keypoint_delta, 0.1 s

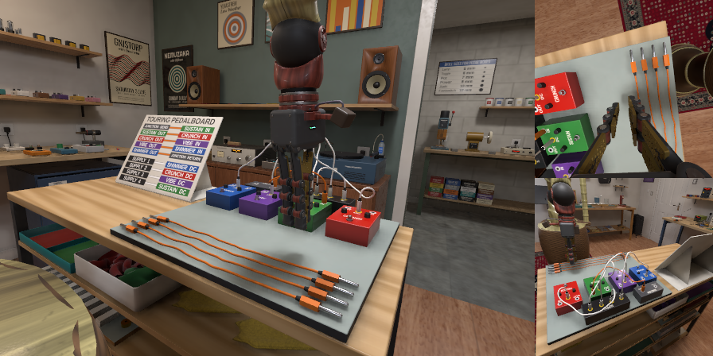R 63 155 455, 8 100 3, -66 8 -74, 19. Camera 253, 1 20 98, 100 -4 0

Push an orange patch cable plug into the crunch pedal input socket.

R517520471484503500486498487
